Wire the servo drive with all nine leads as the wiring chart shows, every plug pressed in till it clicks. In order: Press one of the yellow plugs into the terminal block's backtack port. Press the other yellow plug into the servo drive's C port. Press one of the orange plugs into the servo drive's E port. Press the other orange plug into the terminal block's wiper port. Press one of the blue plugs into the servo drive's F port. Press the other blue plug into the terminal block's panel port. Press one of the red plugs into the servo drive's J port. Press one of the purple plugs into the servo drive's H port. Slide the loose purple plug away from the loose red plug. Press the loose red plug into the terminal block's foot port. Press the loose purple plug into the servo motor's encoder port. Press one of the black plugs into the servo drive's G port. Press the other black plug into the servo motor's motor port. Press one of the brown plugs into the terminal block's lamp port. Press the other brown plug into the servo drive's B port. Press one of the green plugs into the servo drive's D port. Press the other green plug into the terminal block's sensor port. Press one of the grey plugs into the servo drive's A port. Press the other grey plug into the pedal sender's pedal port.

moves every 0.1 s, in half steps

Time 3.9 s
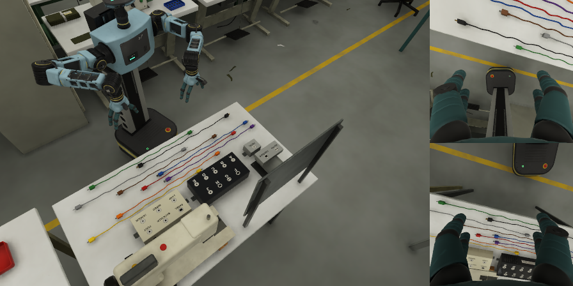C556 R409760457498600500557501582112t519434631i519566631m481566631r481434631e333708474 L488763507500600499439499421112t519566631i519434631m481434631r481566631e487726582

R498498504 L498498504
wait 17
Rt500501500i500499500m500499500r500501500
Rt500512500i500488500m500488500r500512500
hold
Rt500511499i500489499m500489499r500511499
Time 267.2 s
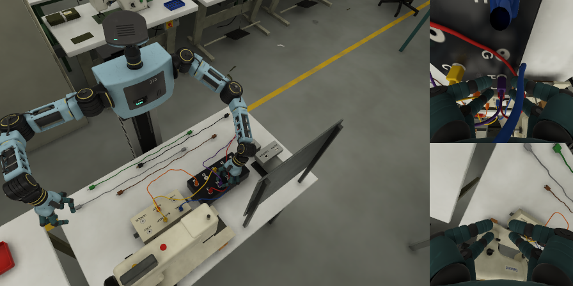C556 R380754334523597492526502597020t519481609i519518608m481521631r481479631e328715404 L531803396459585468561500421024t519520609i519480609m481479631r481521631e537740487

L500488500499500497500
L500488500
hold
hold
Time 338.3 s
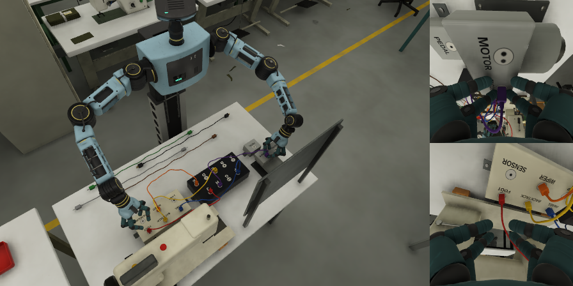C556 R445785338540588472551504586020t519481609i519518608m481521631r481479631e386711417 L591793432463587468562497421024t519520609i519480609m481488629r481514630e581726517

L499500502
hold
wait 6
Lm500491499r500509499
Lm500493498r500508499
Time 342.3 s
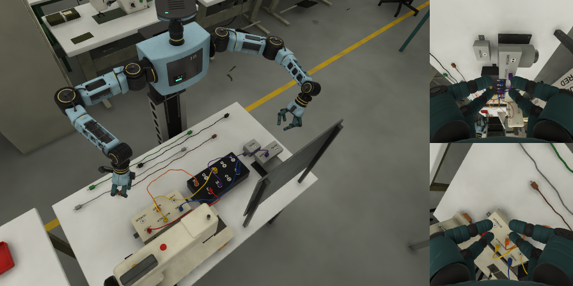C556 R421774369484595474502527596020t519481609i519518608m481521631r481479631e371706433 L607764458464588468562497421024t519520609i519480609m481479631r481521631e589713543

R474506570501480536500 L506492562513502486500
R474510570500480538500e490504511 L504492562514500484500
R477510569500480538500 L502494563515500483500e499482546
R478510567499480535500 L498496565516500481500
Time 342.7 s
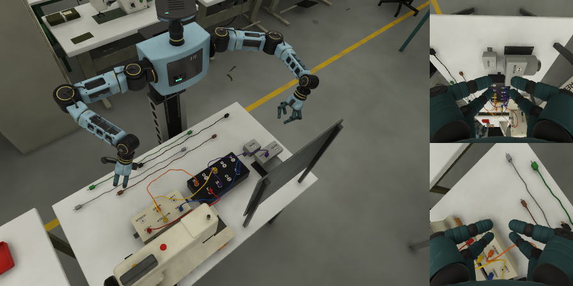C556 R416775380469590470485526595020t519481609i519518608m481521631r481479631e369706436 L608763469472593475561497421024t519520609i519480609m481479631r481521631e589711551

R483512569499480535500 L493496567516502481500
R487518571499480535500 L492498569515502483500
R494524574499480535500 L489500570515500483500
R501532578499480535500 L487502571517500483500
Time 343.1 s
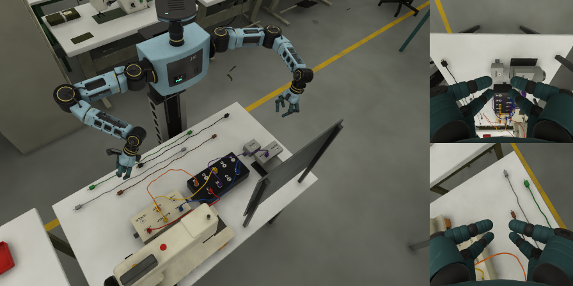C556 R413778391455582465469523592020t519481609i519518608m481521631r481479631e369706436 L607763480483597483561497421024t519520609i519480609m481479631r481521631e588709560

R506540582499480535500 L484502572517500483500
R509548584501480536500 L482502571517500483500
R514554584499482535500e564542429 L481502573515500483500
R516558583499482535500 L478504576516502481500
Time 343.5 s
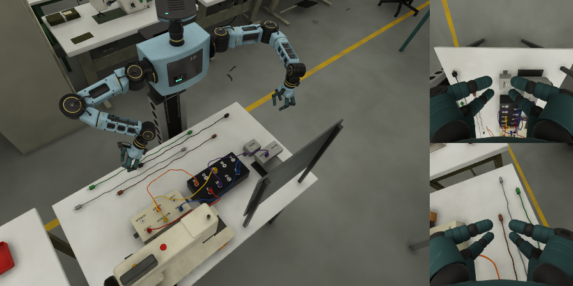C556 R413784403445573459456516588020t519481609i519518608m481521631r481479631e376711427 L606763490492599490561498421024t519520609i519480609m481479631r481521631e585708569

R519560577500482533500e592564426 L474508574515502483500
R522566572502482529500e619558421 L471510571514500484500
R520564562500482529500e641546420 L472510569514500484500
R517566552498484528500e650548433 L469514572514500484500
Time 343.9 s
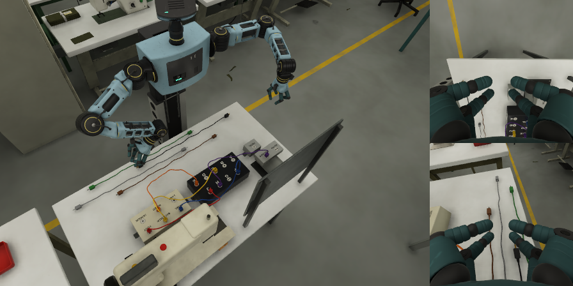C556 R417796417437561452444506582020t519481609i519518608m481521631r481479631e394721414 L601765504503600499560497420024t519520609i519480609m481479631r481521631e581707578

R517572548497486525500e645558460 L467518575517500483500
R519580544499490522500 L463520575516500485500
R517582543501492516500 L463520569513500486500
R514574535502494510500 L467518557510500487500
